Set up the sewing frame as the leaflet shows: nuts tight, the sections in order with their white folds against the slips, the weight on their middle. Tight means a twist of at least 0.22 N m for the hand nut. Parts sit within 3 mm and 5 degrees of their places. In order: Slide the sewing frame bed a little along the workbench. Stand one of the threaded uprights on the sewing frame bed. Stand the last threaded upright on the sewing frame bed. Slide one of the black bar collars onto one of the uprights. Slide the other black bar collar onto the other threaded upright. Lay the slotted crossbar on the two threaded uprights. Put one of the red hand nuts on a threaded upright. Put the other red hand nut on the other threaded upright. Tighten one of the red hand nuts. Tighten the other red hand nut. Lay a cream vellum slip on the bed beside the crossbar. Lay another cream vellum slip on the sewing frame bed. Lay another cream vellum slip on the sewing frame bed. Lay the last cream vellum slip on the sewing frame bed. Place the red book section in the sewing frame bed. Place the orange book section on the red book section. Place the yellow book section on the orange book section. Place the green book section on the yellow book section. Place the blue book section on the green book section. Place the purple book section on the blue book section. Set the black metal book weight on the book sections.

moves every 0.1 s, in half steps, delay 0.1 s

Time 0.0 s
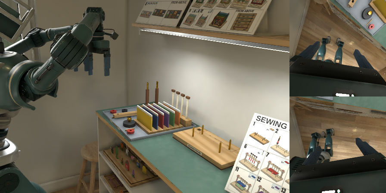C517 R453561519500600500576500435110e447529447 L421579598500600500577500436110e354539628

hold
R500494500 L500494500
R500480500e500480500 L500480500e500482500
R500464500e500464500 L500464500e500464500
R500456500e500456500 L500456500e500456500
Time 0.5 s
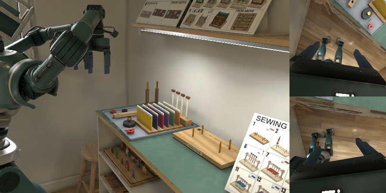C517 R453557519500600500576500435110e446527447 L421576598500600500577500436110e354537628

R500458500e500458500 L500458500e500458500
R500468500e503464499 L500468500e499464502
R500484500 L500484500e499480502
hold
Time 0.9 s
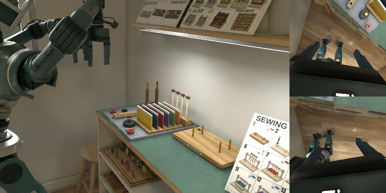C517 R453549519500600500576500435110e447518447 L421568598500600500577500436110e354528628

hold
hold
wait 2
L501500498
L501502494496498498500
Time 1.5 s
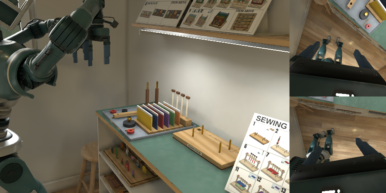C517 R453549519500600500576500435110e447518447 L421568598500600500577500436110e354528628

L503504488488494497500
L507506481482488496500e494508508
L509506471476484495500e494508508
L512504464470480493500e492514512
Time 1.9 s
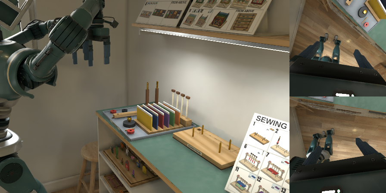C517 R453549519500600500576500435110e447518447 L422568595502600492579494440110e354529629

L513502458463476494500e491520515
L515496454456472495500e487524518
L519488449449466496500e486530520
L522480448443460500500e484532521
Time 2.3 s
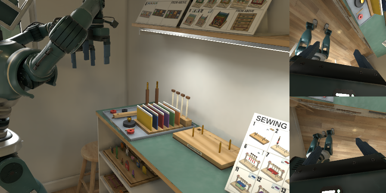C517 R453549519500600500576500435110e447518447 L425569586510594467588476459110e351533632

L524468449437456504500e482530520
L526456457432454508500e479534521
L530444468423450513500e477540522
L534432483416446520500e472540522
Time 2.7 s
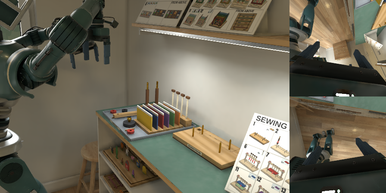C517 R453549519500600500576500435110e447518447 L430562576525571434595469503110e348540637

L539426502410444527500
L544424525405442533500
L545426551401444538500e462548520
L545434578395446542500e461544517
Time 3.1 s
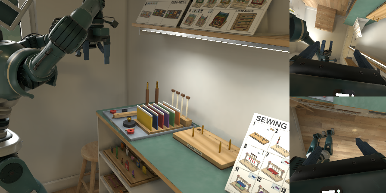C517 R453549519500600500576500435110e447518447 L439546576550525417584508553110e341549641

L545450607389448545500
L541472629385448548500
L532498649382450549500
L522528662378450549500
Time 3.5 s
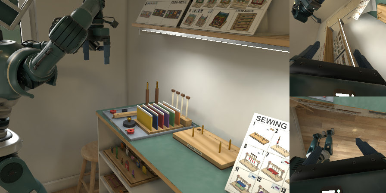C517 R453549519500600500576500435110e447518447 L448535598579485441547576544110e333559645

L510558668379450548500
L493584668381450544500
L471602667385446539500
L448616659389444535500e447530500
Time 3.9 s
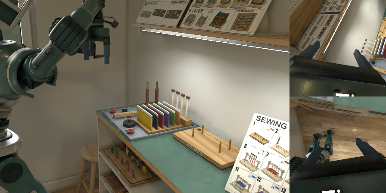C517 R453549519500600500576500435110e447518447 L450547634599485492512594469110e322568646

L427622647397440532500e445520499
L408620636406436527500e446516497
L389612625414432524500e444510496
L374600609423430519500e447504495
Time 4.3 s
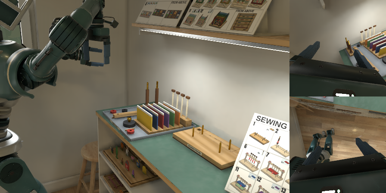C517 R453549519500600500576500435110e447518447 L434573667591520536523548415110e310573645

L363586595433428517500
L357570579442430515500
L353558566448432513500
L355546552456434510500
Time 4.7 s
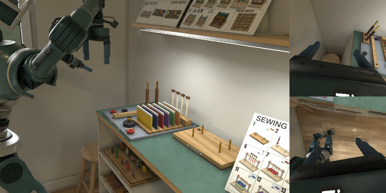C517 R453549519500600500576500435110e447518447 L405592687561555557564508423110e298574644

L363534538465436510500
L371524526469440510500
R500500500 L380516517473446510500
L393510508478452510500
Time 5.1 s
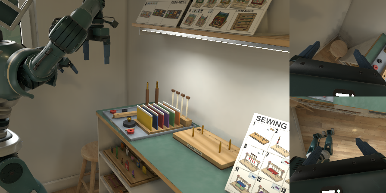C517 R453549519500600500576500435110e447518447 L374601695528576558592495462110e288572641

L406508503481456509500
L419504498484462506500
L434500496489468506500
L447500495491476505500
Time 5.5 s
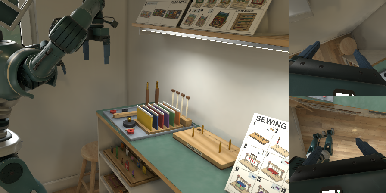C517 R453549519500600500576500435110e447518447 L353603696505586551600497495110e282570639

L462500496494482504500
L475500497497488503500
hold
L498500499
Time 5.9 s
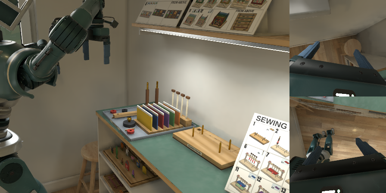C517 R453549519500600500576500435110e447518447 L344603695496588547599499510110e279568638

L500500500499500502500
hold
hold
hold
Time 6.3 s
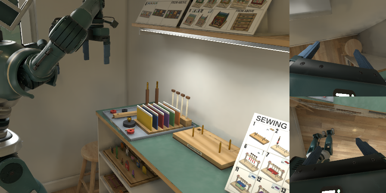C517 R453549519500600500576500435110e447518447 L343603695495588547599500510110e279568638

R497500501502502501500
R493502506506502505500
R489504510511504510500e498506495
R487504514514508513500e494506489
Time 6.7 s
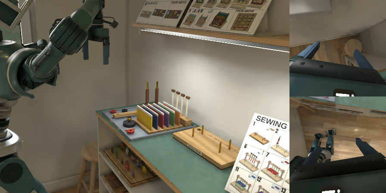C517 R452550519497600503576504435110e447519447 L343603695495588547599500510110e279568638

R481504518517510517500e495512487
R477502522520510523500e498518486 L500500500
R474500528525512527500e497522483
R470494532528516530500e496524480
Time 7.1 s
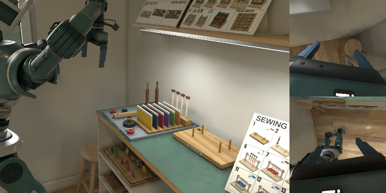C517 R447550524484597517568524431110e446521444 L343603695495588547599500510110e279568638

R467486538532518535500e497528479
R465478541534520540500e498532479
R466470544534522545500e500536480
R470458546536524550500e501538483
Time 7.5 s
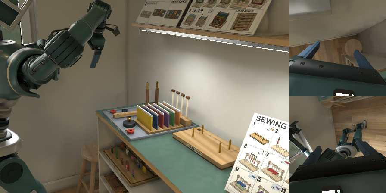C517 R440547532462582543546557432110e445527440 L343603695495588547599500510110e279568638

R476446546536526556500e503542484
R484436543535524562500e506542487
R492426541535524567500e507544490
R502418538533526572500e510546493
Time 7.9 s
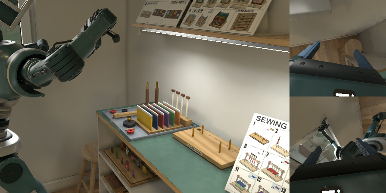C517 R435534542444545570502585447110e446535437 L343603695495588547599500510110e279568638

R515416534528524577500e513544500
R530418530525522580500e514542502
R545426527519520582500e515538505
R556434526515516586500e520538509
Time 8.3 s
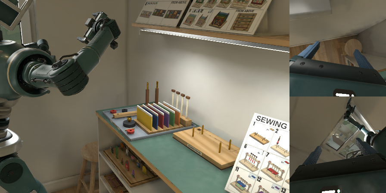C517 R440516549446496584444576468110e449545436 L343603695495588547599500510110e279568638

R566448528509514590500e521534512
R576464531503512594500e522530515
R593482537497510602500e525526518
R613504541490510612500e526520521
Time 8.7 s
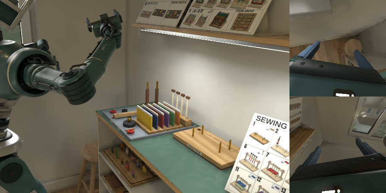C517 R455506556471462588405521478110e453553439 L343603695495588547599500510110e279568638

R628532546482510624500e525514523
R630562547479508631500e524512524 Le501502498
R616590545476508628500e524506524
R594610539473510624500
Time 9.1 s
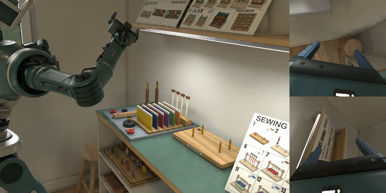C517 R482516566513468594428432487110e459556444 L343603695495588547599500510110e279569638

R571628533471512621500
R549634523469512615500
R525634512467514608500e515494520
R504628502466516601500e514494522
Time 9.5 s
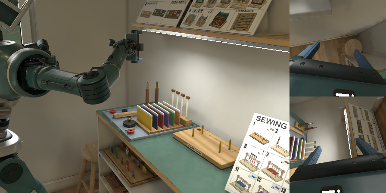C517 R495543573530513595508401511110e463556450 L343603695495588547599500510110e279569638

R488620492466518592500e514496522
R476608485466516583500
R472590476466518574500
R467576471466518568500
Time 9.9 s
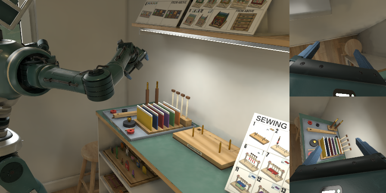C517 R492568571518554582570434528110e466555454 L343603695495588547599500510110e279568638

R468560470468516560500
R468548470472514551500
R471536471475514544500
R474528475479512536500e497454501 Le499500502
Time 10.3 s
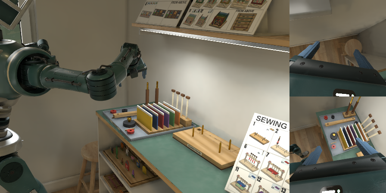C517 R485581564499575566593477528110e468556456 L343603695495588547599500510110e279568638

R481518480483510527500e496450500
R482516476484510526500
R485514475485510524500
R492506483
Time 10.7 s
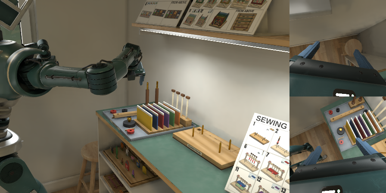C517 R481584561489581558597495524110e468551457 L343603695495588547599500510110e279569638

R498504495496502505500
R500502500
hold
hold
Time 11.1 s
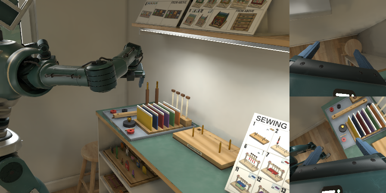C517 R481585560487582556598500522110e468549457 L343603695495588547599500510110e279569638

B500499500
B502496498
B505491495
B508486492
B510481490
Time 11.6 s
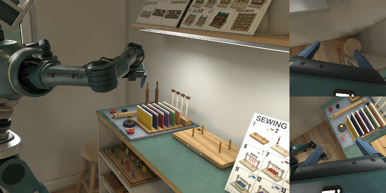C517 R484584558488582556598500521110e469549456 L348603694496588547600500509110e282569638

B512477488
B514474485
B515471483
B517467482
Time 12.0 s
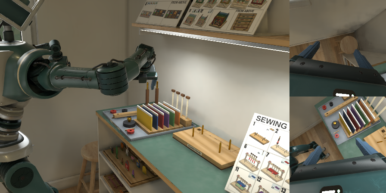C517 R497585550490582556598500517110e477549449 L366603691497588547600500505110e297569638

B518465482
B518464481
B519463480
B519463480
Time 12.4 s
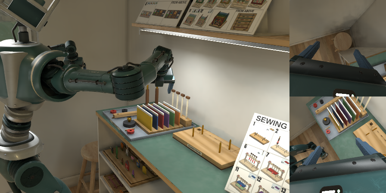C517 R515585537493582557599500512110e489549438 L393603686500588547600500500110e320569637

B519464480
B518466481
B517467482
B516469483
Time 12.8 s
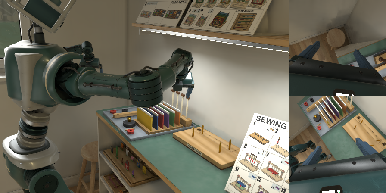C517 R533585523496582557600500506110e501549425 L420603679503588547600500494110e345569635

B514473485
B512477487
B510481489
B508485491
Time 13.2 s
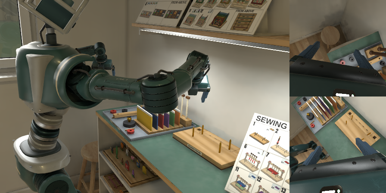C517 R545585512499582557600500501110e510549415 L440603673505588547599500489110e363569631

B506490494
B503494497
hold
hold
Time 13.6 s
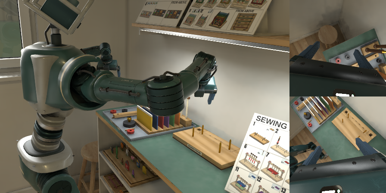C517 R549585508500582557600500500110e513549411 L446603670505588547599500488110e371569630

B501499500
B502498499
B502496498
B502495497
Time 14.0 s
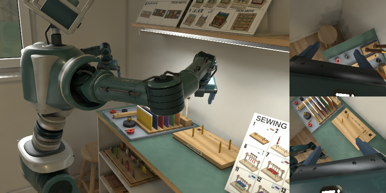C517 R550585507500582557600500499110e514549411 L447603670506588547599500487110e371569630

B502495497
B503495497
B503494497
B504493497
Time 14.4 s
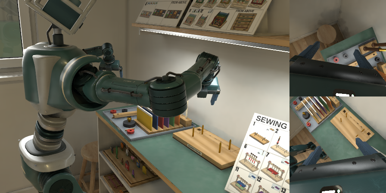C517 R552585505501582557600500499110e515549409 L451603669506588547599500487110e375569629

B504493496
B504492495
B504492495
B505492496
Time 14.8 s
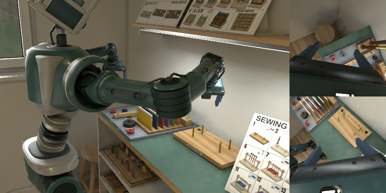C517 R556585501501582557600500497110e517549406 L456603666507588546599500485110e380569628

B505491495
B505491495
B505491495
B505491495
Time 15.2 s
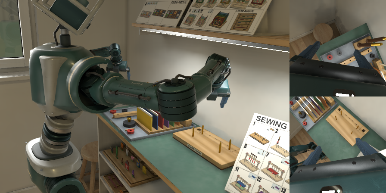C517 R560585497502582557600500496110e520549402 L463603664507588546599500484110e385569627

B505490495
B505490495
B505491495
B505491495
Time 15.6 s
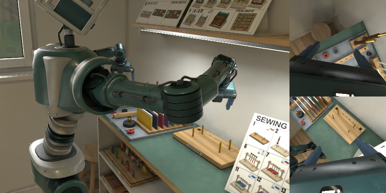C517 R564585493503582557600500494110e522549399 L470603661508588546598500482110e392569625

B505491495
B504491495
B504492495
B504493496
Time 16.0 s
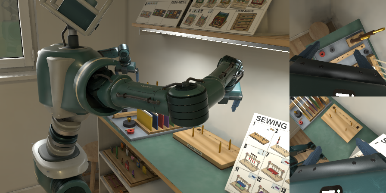C517 R568585489504582557600500493110e525549395 L476603658509588546598500481110e397569623

B504493496
B503493497
B503494497
B503495497
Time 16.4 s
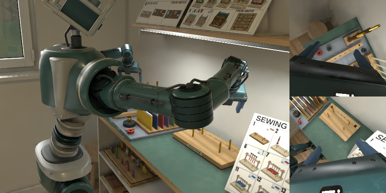C517 R571585486505582557600500492110e527549392 L481603656509588546598500480110e402569622

B503496497
B502496498
B501497498
B501498499
